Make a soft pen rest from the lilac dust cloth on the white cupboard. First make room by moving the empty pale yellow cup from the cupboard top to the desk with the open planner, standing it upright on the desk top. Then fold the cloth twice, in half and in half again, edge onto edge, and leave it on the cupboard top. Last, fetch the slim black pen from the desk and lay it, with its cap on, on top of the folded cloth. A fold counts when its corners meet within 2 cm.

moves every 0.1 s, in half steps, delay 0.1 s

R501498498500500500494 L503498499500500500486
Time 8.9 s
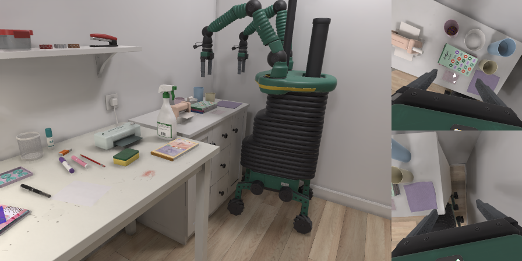C520 R590571775500600500540500592110e642455742 L519565693500600500539500592110e582464660

R489502491 L511494485
R471510481500500500485 L524488464501500503463
R448518469 L537480442504500506500
R430524460500500500490 L549474423503500508460
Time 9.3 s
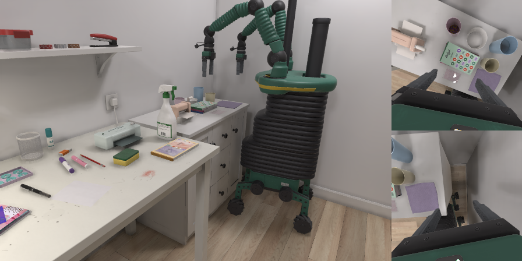C520 R585573773500600500540500592094e640456742 L522564689499600501539500592107e585462658

R420528453 L556472413503500508460
R416530452501500503489 L559472412503500508460
R416530452501500503500 L551476424502500505470
R416530452499500502490 L539480443501500503500
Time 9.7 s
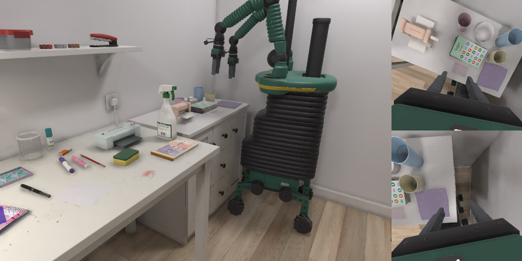C520 R568579764501600500540500592072e627460744 L533559671492600504539500592049e602455648

R415530454 L523488466499500502500
R415530456499500502490 L510494487
R417530455
R417530455501500503490
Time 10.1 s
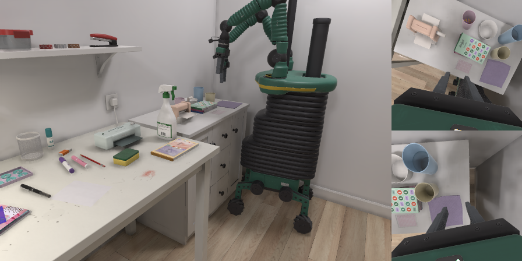C520 R550586753501600500540500592052e612468744 L537557665490599504540500592040e611453644

R419532455
R421534456
R440536468
R468538484
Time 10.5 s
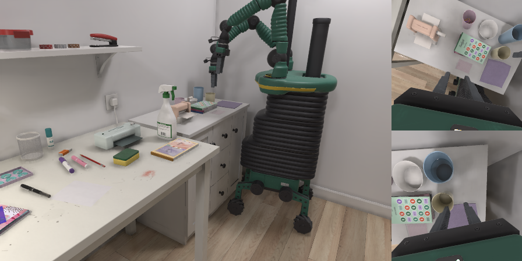C520 R533594743501600500540500592041e599480740 L537557665491599504540500592040e611453644

R489528495
R498512499
hold
hold
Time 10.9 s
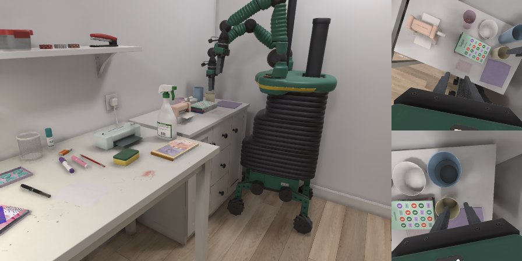C520 R530599742500600500540500592041e594485739 L537557665491599504540500592040e611453644

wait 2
R504496502
R504494502 L504494500
R504494502
hold
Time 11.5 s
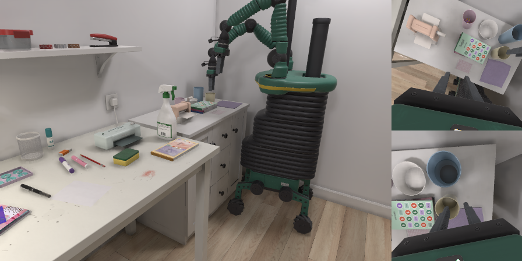C520 R531599742500600500540500592041e594485739 L537557665491600504540500592040e611453644

L502496501
hold
R502500501
R504510502
R506520500
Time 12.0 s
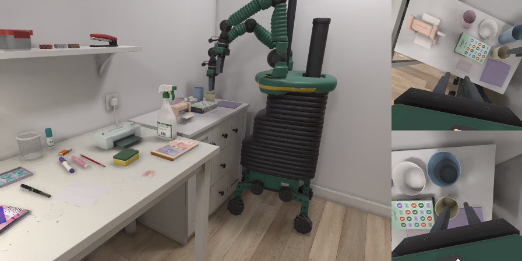C520 R531599742500600500540500592041e595485739 L537557665491600504540500592040e611453644

R506524500
R504524502
R502522501
R502518501
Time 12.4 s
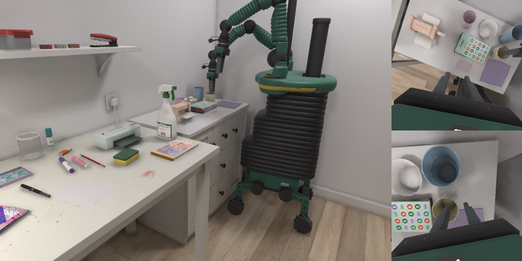C520 R531604742500600500540500592041e593487739 L537557665491599504540500592040e611453644

hold
R502500501
hold
hold
R502496501500500500460
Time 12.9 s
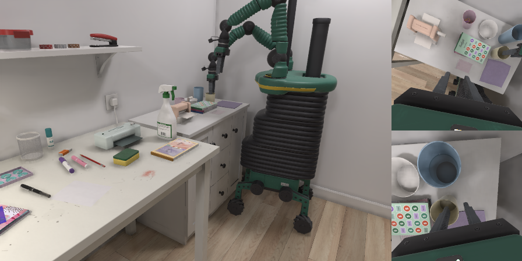C520 R531607742500600500540500592041e592489739 L537557665491599504540500592040e611453644

hold
hold
hold
hold
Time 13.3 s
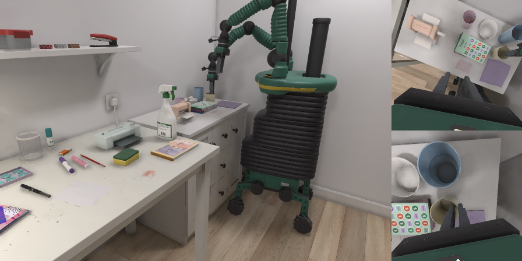C520 R531607742500600500540500592007e592489739 L537557665491599504540500592040e611453644

hold
R504494502
R506476502
R512452503
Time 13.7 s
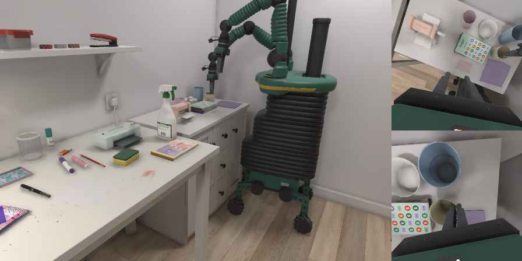C520 R531606742500600500540500592006e592488740 L537557665491599504540500592040e611453644

R526428506500496500500
R541418511500494500500
R562428517498492499500
R577442523499490497500
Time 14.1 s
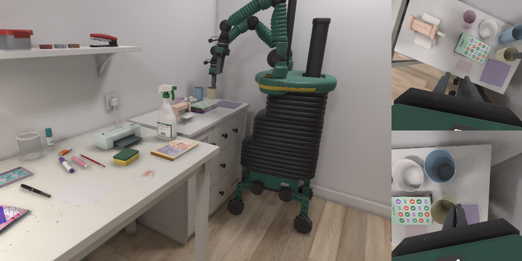C520 R536594744499600500538500593005e600479740 L537557665491600504540500592040e611453644

R585452525499488497500
R587456525501486498500
R587460525501486498500
R583462524499488497500
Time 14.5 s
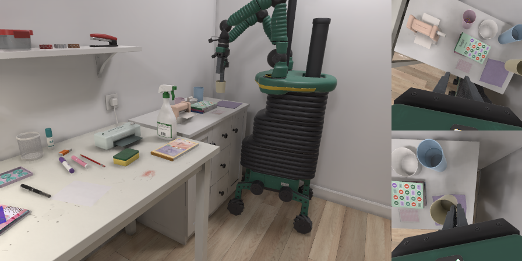C520 R552583749499600500530500595005e614466742 L537557665491600504540500592040e611453644

R566470519499490497500
R547480513501492498500
R524490506
hold
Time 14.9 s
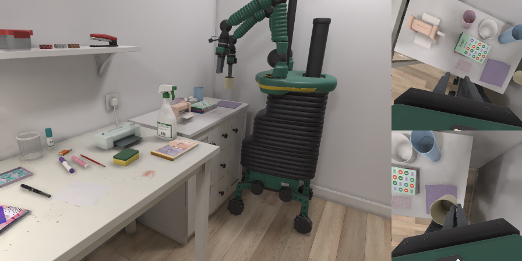C520 R566577753500600500523500597005e626460742 L538557665491600504540500592040e611453644

hold
hold
hold
B499502500
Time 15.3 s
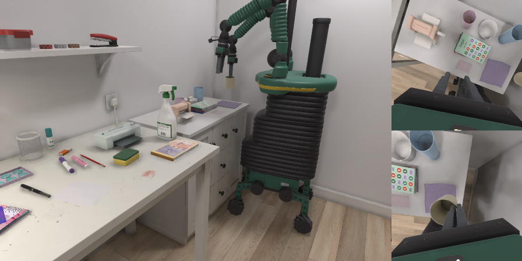C520 R567577753500600500522499597005e626460741 L537557665491600504540500592040e611453644

B497508499
R503496499 B494516497
R500494494500500500500 B490524495
B487531494
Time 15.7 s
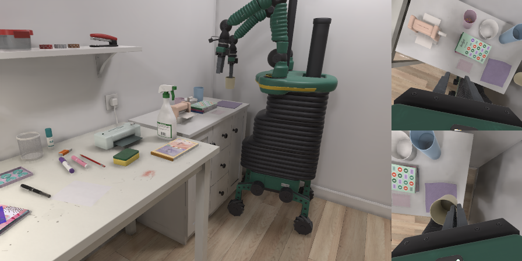C520 R567577752500600500523500597005e627460738 L538556664491600503540501592040e611453640

B484538493
B481545492
B479550490
B478554489
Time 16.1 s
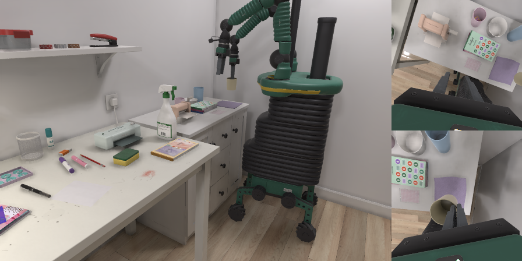C520 R568577735500600500525500597005e628460721 L537557647491600504542501591040e610453623

B476558489
B474562489
B473564488
B473565488
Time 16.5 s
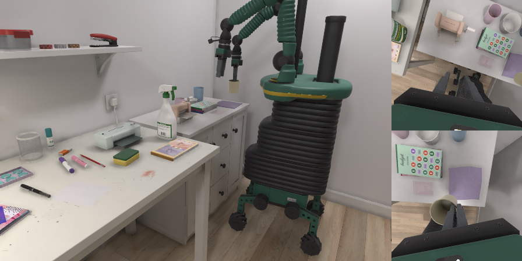C520 R570577710500600500528500596005e628460694 L535557624491600504545501589040e607453598

B474565488
B474564488
B475561488
B476558489
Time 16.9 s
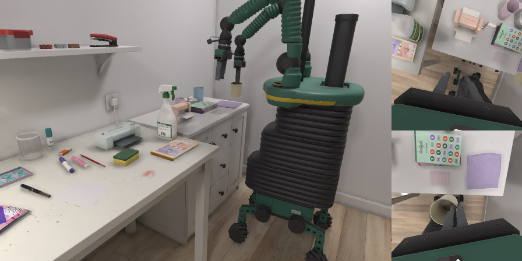C520 R570577682500600500531500595005e628460665 L532557597491599505548500588040e604453569

B477555490
B479550490
R504498502 B482544491
L505496504500500500500 B484538493
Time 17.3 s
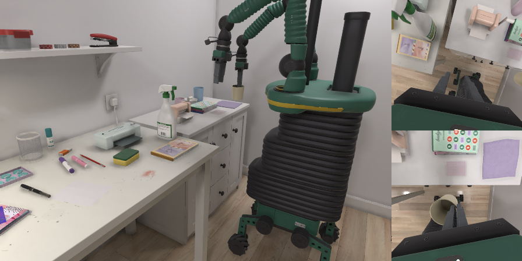C520 R569577658500600500535500594005e627460639 L529557574491599505551500586040e600453544

L504496506 B487531495
B490524496
B493516497
B497508498
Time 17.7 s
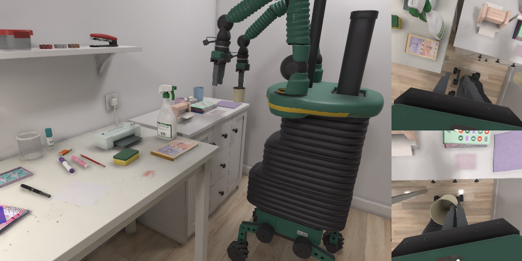C520 R569577644500600500536499593005e626460624 L527557561492599506553500585040e597453530

B499504499
B500507500
B501513500
B501520500
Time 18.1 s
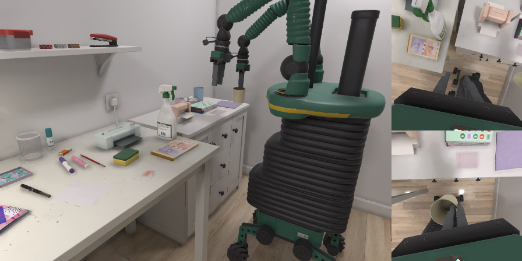C520 R569577643500600500537500593005e626460621 L526556560491600505553500585040e596453527

B500527500
B500534500
B501540500
B501545500
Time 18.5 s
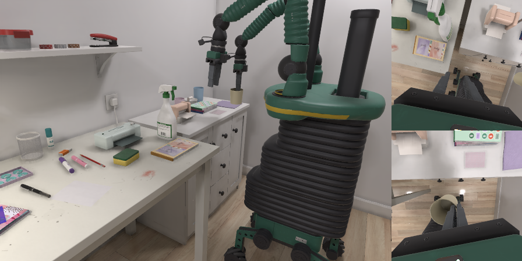C520 R562577633500600500537500593005e619460611 L520556550491599505553500585040e590453517

B501550500
B501555499
B501559499
B501562500
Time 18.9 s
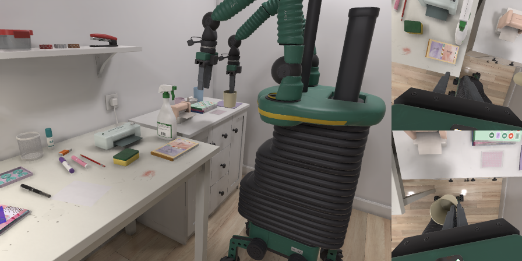C520 R552577617500600500537500593005e607460593 L510556534491600505553500585040e578453499

B502566500
B502569500
B501571500
B501572499
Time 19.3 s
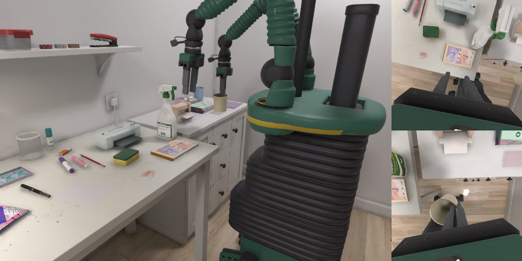C520 R535577591500600500537500593005e592460569 L493556508491599505553500585040e562453475

B501572499
B501572500
B502571500
B502570500
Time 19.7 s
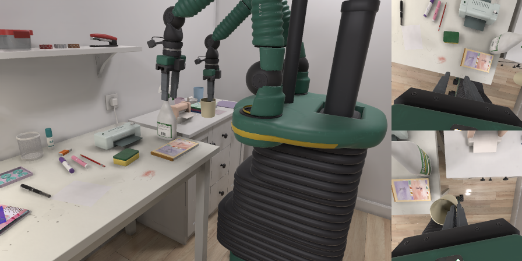C520 R520577567500600500537500593005e575460543 L477557484491600505553500585040e545453448

B501568500
B501565500
B501562499
B501558499
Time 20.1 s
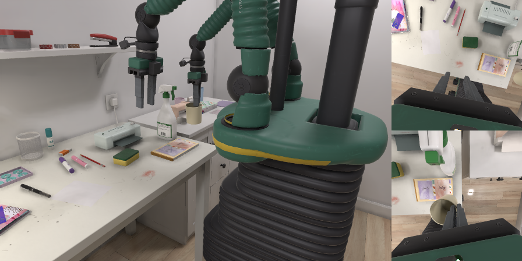C520 R501577539500600500537500593005e558460518 L459557456492600505553500585040e528453424

B501554500
B501549500
B501543500
B501537500
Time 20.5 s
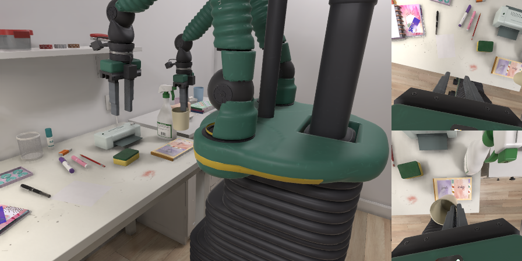C520 R488577519500600500537500593005e546460498 L445557436492600505553500585040e515453403

B501531500
B500525500
B500519500
B500512500
